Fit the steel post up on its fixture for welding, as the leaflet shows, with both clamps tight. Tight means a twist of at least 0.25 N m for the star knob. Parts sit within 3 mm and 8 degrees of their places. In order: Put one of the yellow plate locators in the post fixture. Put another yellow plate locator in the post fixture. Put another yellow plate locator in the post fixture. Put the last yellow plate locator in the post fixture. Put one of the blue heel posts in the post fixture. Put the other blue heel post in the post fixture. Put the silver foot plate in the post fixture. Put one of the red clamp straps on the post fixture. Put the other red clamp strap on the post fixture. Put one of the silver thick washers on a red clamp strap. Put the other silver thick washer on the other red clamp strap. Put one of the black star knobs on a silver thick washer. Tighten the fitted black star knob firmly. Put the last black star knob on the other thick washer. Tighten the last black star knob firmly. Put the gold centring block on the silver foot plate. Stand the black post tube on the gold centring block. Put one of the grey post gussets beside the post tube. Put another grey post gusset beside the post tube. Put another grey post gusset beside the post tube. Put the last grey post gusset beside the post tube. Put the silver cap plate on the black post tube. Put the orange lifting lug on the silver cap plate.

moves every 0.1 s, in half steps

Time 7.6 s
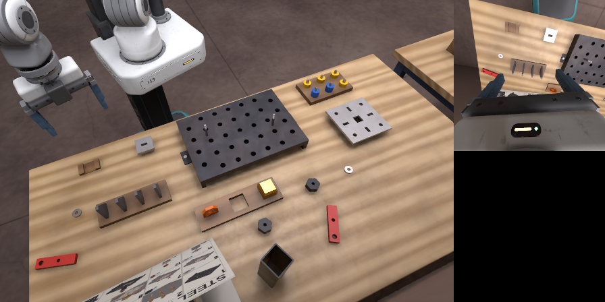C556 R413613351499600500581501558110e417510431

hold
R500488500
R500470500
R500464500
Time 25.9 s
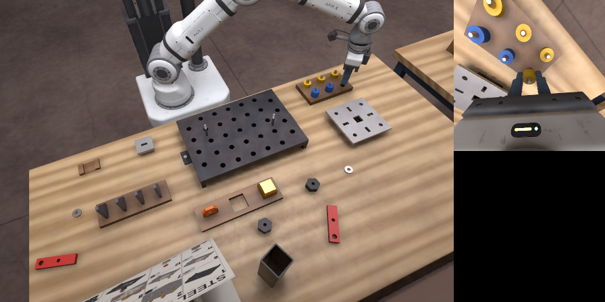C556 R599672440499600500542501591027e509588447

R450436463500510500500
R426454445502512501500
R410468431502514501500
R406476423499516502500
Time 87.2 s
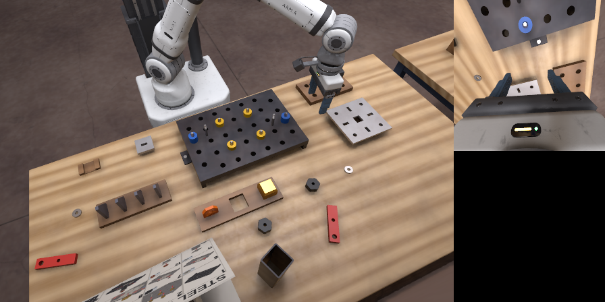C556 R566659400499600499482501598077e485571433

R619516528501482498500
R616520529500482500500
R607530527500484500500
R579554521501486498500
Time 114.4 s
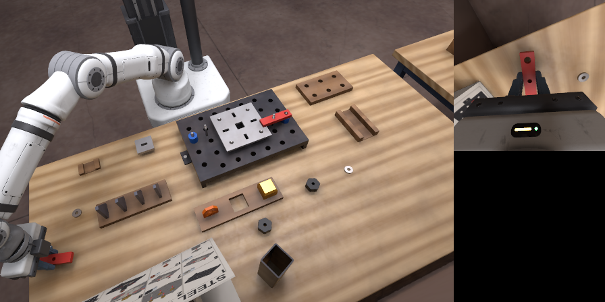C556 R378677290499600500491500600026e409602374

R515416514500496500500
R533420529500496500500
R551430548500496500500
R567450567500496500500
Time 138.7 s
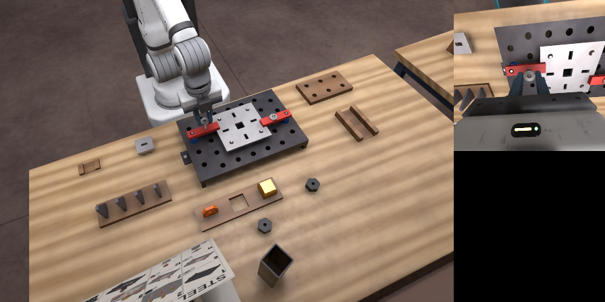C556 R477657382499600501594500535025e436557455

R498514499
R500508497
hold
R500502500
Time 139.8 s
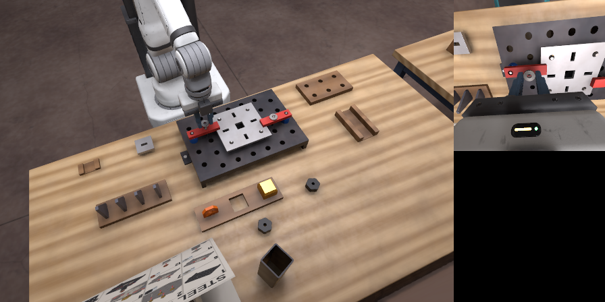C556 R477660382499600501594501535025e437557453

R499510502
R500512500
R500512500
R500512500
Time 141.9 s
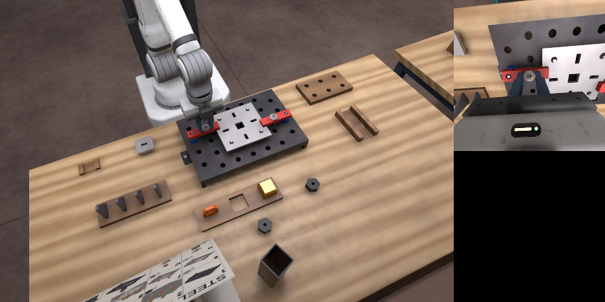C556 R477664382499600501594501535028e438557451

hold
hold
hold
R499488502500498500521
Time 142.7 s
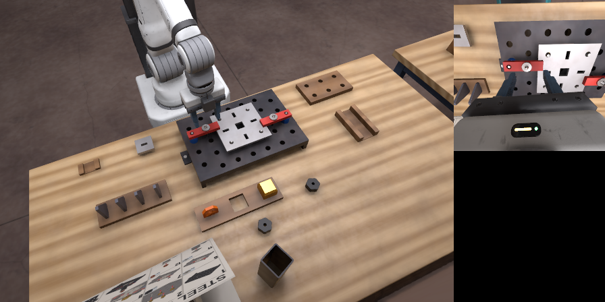C556 R480654381499600500590501543058e437557454

R578478456500466500500
R600502442500460500500
R608512441500454500500
R610514442500450500500
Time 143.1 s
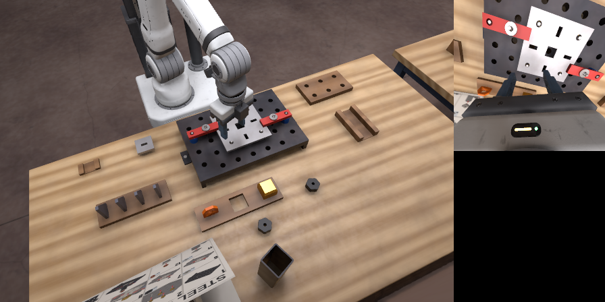C556 R501654369498600500572501569058e447558439

R611516438501448498500
R611516438500446497500
R611516438500444497500
R614516437498446499500
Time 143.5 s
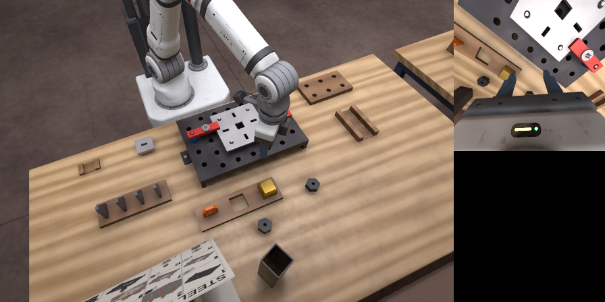C556 R524657356499600500539500592058e464566422

R615516436498448499500
R614518437498450499500
R611522438498454499500
R595542449501460498500
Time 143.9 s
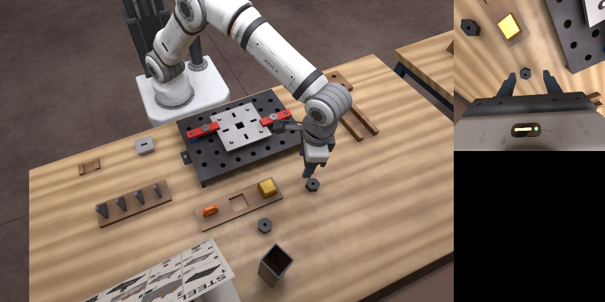C556 R548661343499600499505501600058e482580407

R568570466501466498500
R537574480498476499500
R516554492498488499500
R503532500
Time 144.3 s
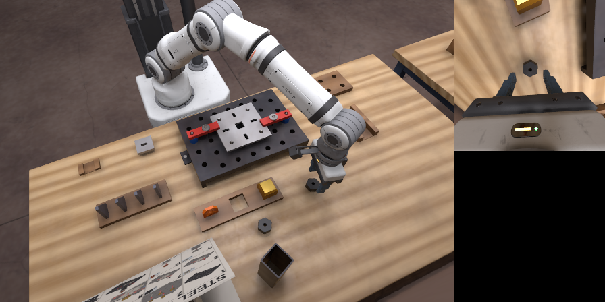C556 R554674339499600500490500600058e491591400

R499518502
R499508502498500499500
hold
R499500502
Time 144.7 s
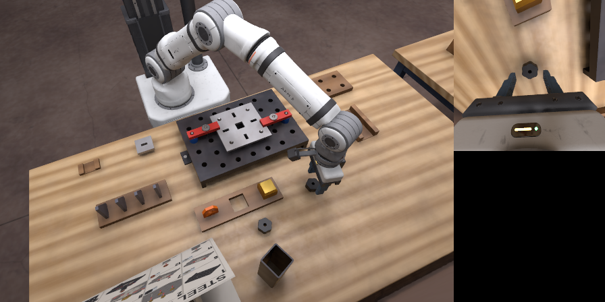C556 R554676339499600499490501599058e491591400

R499502502
hold
hold
hold
R496514502
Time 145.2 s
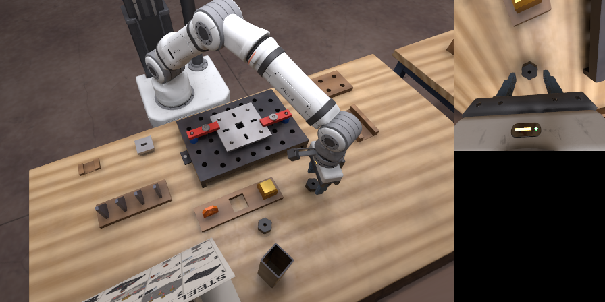C556 R554676339499600499490501599058e491591400

R493530502
R494532501
R499524502
R500512500
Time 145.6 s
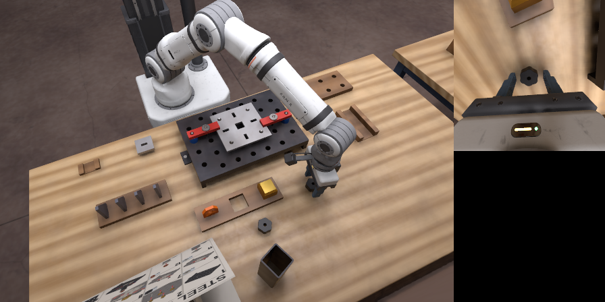C556 R553682340499600499490501600058e491591400

R500506500
hold
R500500500500500500460
R500498500500500500460
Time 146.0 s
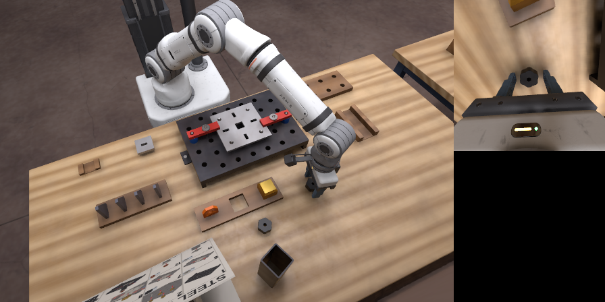C556 R553683340499600499490501600056e492592400

R500498500500500500460
R500500500500500500460
R500500500500500500461
hold
hold
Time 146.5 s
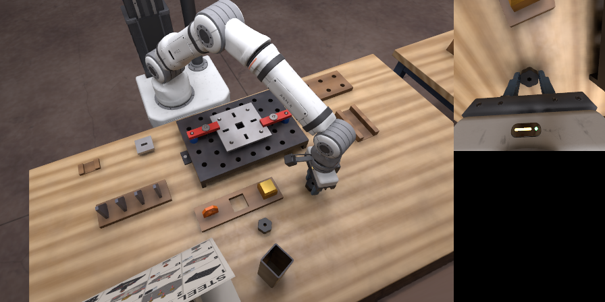C556 R553683340499600499490501600039e492592400

hold
R499480502500494500500
R498458503500486500500
R496440509500472500500
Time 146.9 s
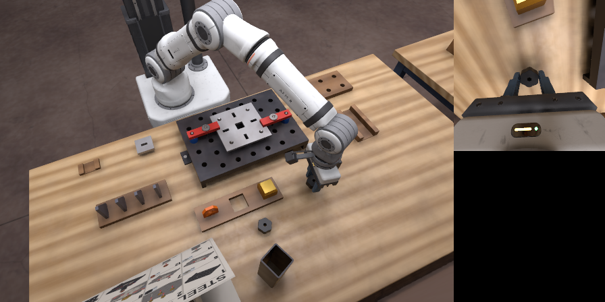C556 R553677340499600499483501598039e491590400

R490434517500458500500
R480436537500442500500
R471442556500432500500
R467452565500426500500
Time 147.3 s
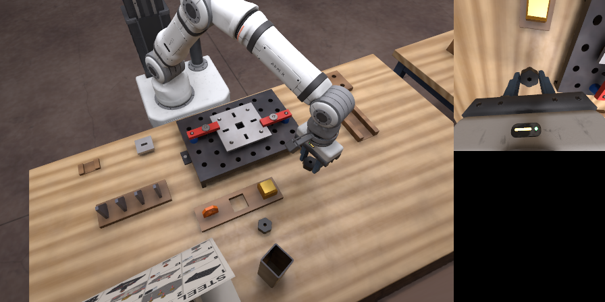C556 R548664349500600498442501581039e485581408

R467458568502424501500
R469462569502424501500
R472464569502424501500
R470466565500426500500
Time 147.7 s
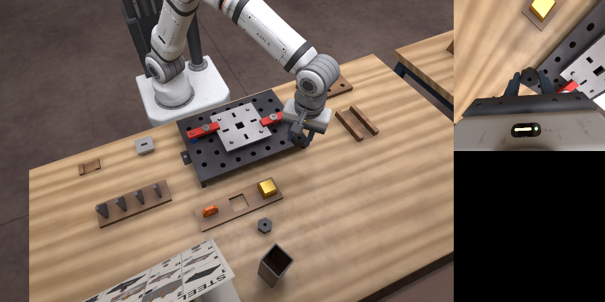C556 R541656363500600499407501537039e476571419

R469466562500426500500
R468462561502424501500
R468462563502424501500
R468462571500426500500
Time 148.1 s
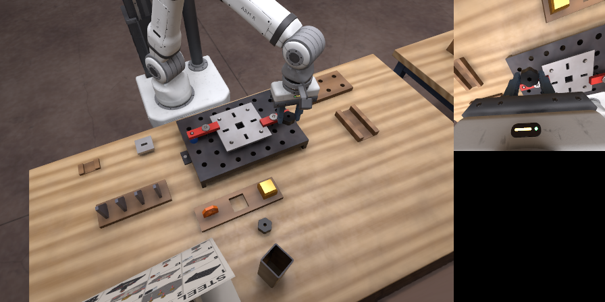C556 R534649375501600499402501481039e467564430

R466470577500426500500
R468506566502430501500
R475542551502440501500
R487548528502462501500
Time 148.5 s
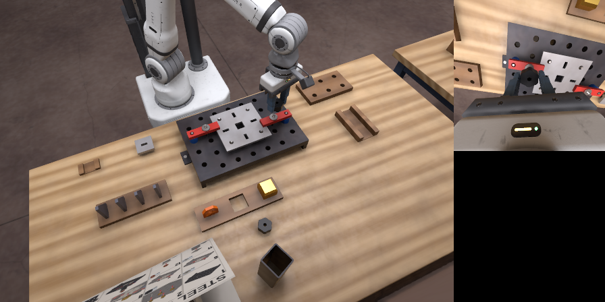C556 R529652388501600500421500438039e458560438

R494534511500484500500
R499520502
R500512500
R501506498
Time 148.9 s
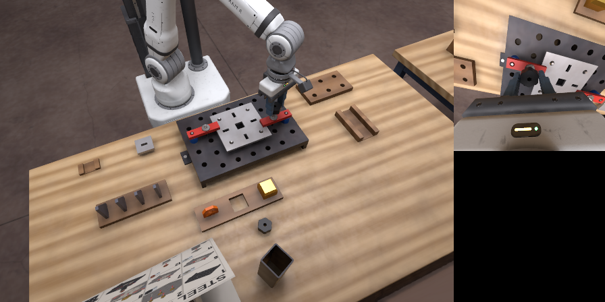C556 R529656388501600500424500435039e459560438

hold
hold
R500500500
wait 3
R500500500
R498504499501500498500
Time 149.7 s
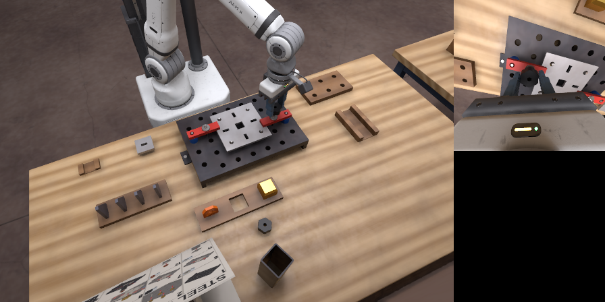C556 R529656388501600500424501435039e459560438

R498506499
R498508499
R500510500
R500510500
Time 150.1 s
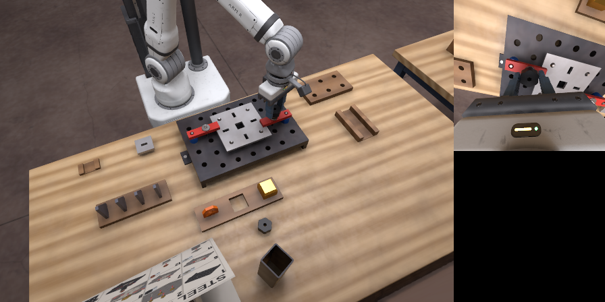C556 R529659388501600500424501436039e460561437

R500508500
R500508500
R500510500
R500510500
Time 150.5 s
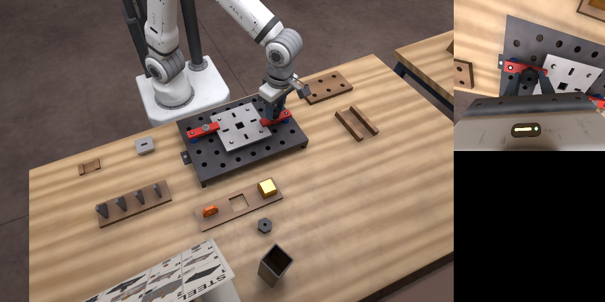C556 R529660388501600500424501435039e460561437

R500500500
hold
hold
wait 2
R500500500500544500500
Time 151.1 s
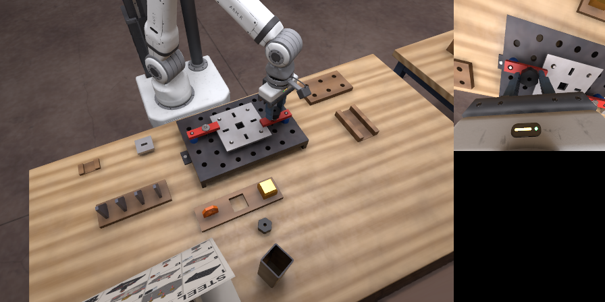C556 R529660388501600500424501435039e460561437

R500500500500586500500
R500500500500604500500
R498500499500604500500
R498500499500604500500
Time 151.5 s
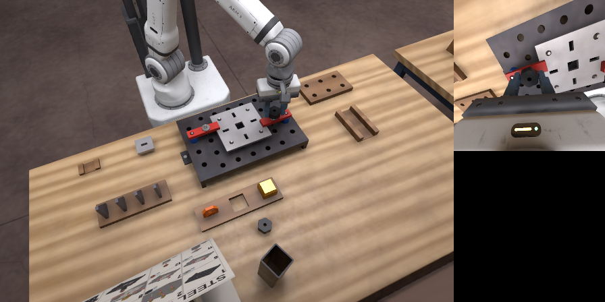C556 R528660389501600499400501500039e460561437

R498498499500606500500
R500498500500606500500
R500498500500604500500
R500498500500604500500
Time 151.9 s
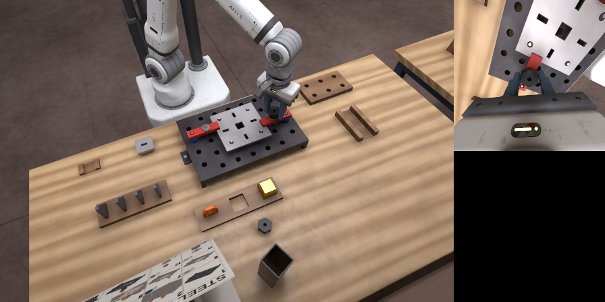C556 R528660390500600499429501570039e460561437

R500498500500606500500
R500500500500606500500
R500500500500604500500
R500500500500604500500
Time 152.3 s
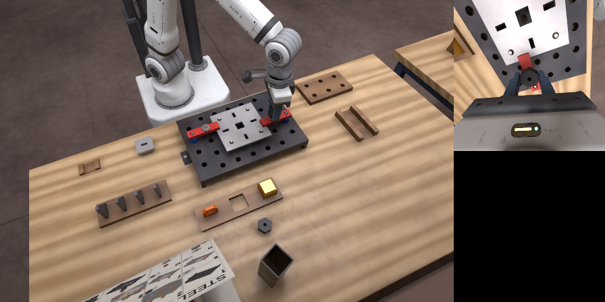C556 R529660391499600499499501600039e460561437

R500500500500606500500
R500500500500606500500
R500500500500604500500
R500500500500604500500
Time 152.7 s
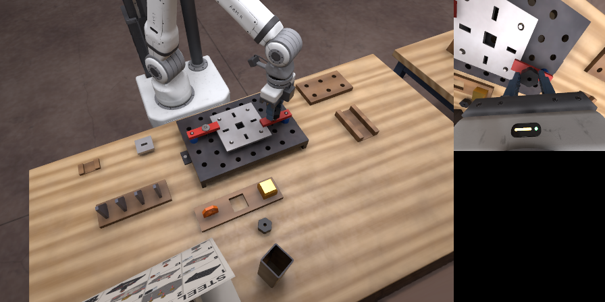C556 R530660391499600500570501571039e460561437

R502500501500606500500
R500498500500606500500
R500498500500604500500
R500498500500604500500
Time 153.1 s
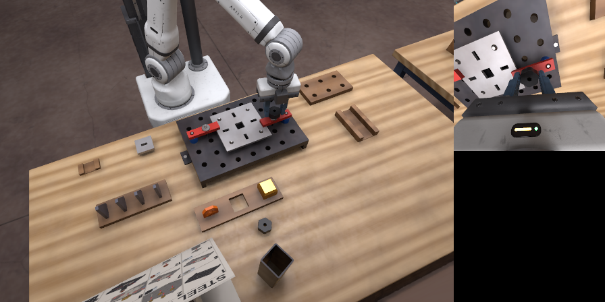C556 R531660390499600501600501501039e460561437

R500500500500606500500
R500500500500606500500
R500500500500604500500
R500500500500604500500
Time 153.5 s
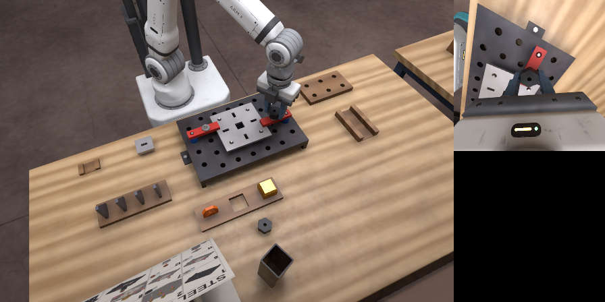C556 R531660389500600501572501431039e460561437

R500500500500604500500
R500500500500604500500
R500500500500606500500
R500500500500606500500
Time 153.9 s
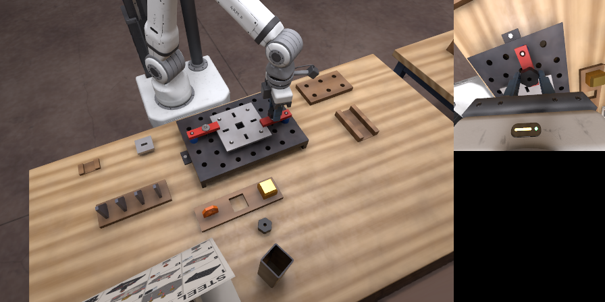C556 R530660388501600501502501400039e460561437

R500500500500598500500
R500500500500562500500
hold
hold
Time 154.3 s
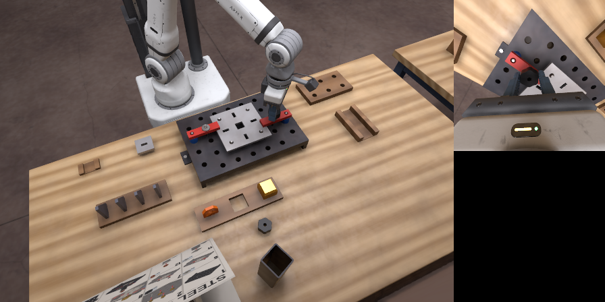C556 R529660388501600501457501410039e460561437

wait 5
R500502500500500500514
R500502500500500500511
hold
R500500500
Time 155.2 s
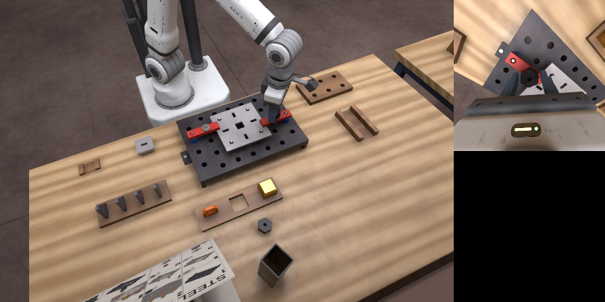C556 R529661388501600501457501410050e461561437

hold
hold
R500500500500478500500
R500500500500436500500
R500500500500406500500
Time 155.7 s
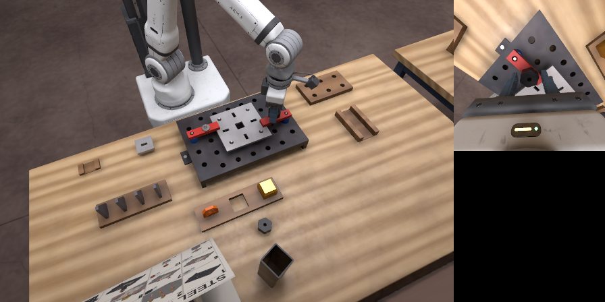C556 R530660388501600501477501403050e461561437

R500498500500396500500
R500498500500394500500
R500500500500394500500
R500500500500394500500
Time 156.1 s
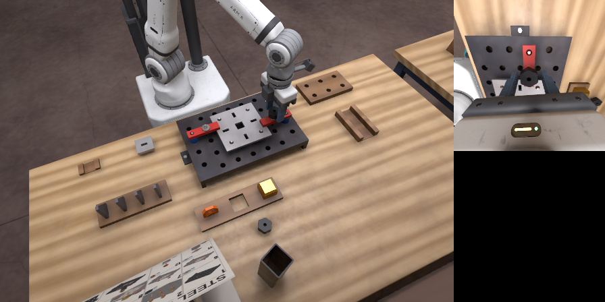C556 R531660388500600501552501415050e461561437

R500500500500394500500
R500500500500394500500
R500500500500396500500
R500500500500396500500
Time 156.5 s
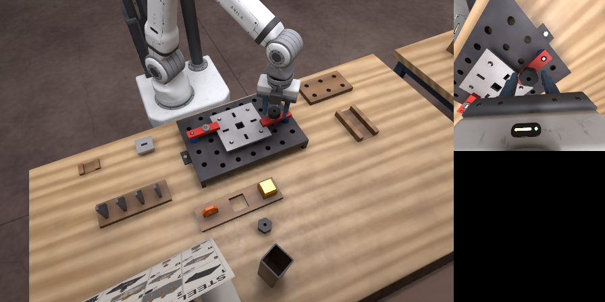C556 R531660389499600501597501477050e461561437

R500500500500394500500
R499500502500394500500
R499500502500394500500
R500498500500396500500
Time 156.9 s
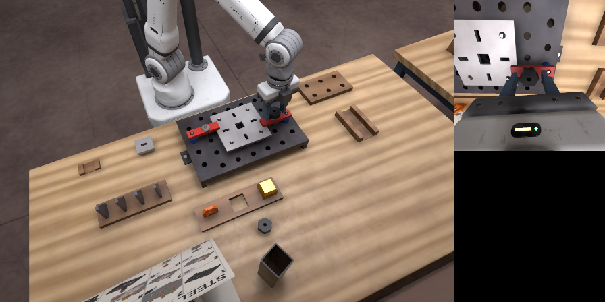C556 R530661391499600500585501553050e460561437

R500498500500396500500
R500500500500394500500
R500500500500394500500
R500500500500394500500
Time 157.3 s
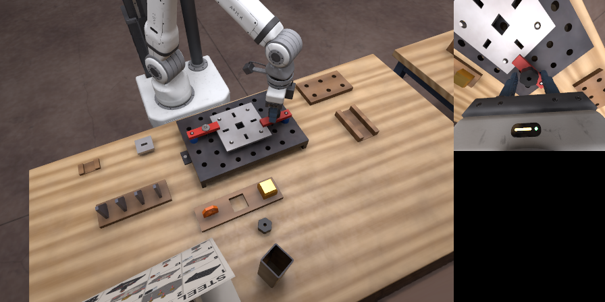C556 R529660391499600500523501597050e460561437

R500500500500394500500
R497500500500396500500
R498500499500396500500
R500500500498394499500
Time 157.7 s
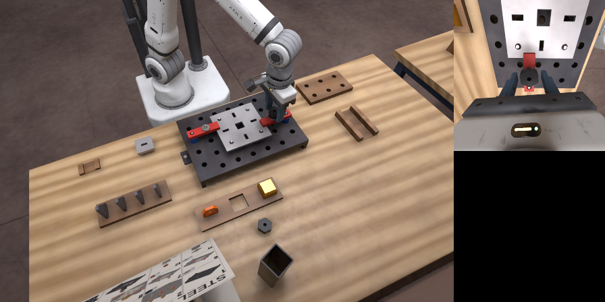C556 R528660390500600499447500585050e460561437

R500500500498394499500
R500500500500394500500
R500500500500396500500
R500500500500396500500
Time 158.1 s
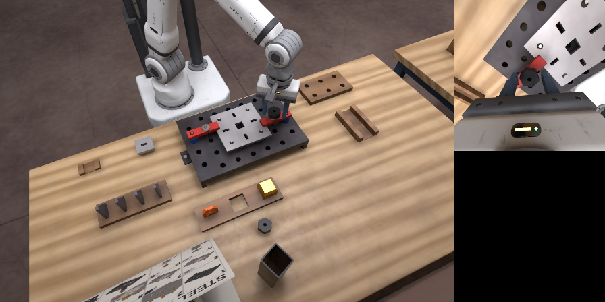C556 R528661389501600499403501523050e460561437

R499498502500394500500
R500500500500394500500
R500500500498394499500
R500500500498418499500
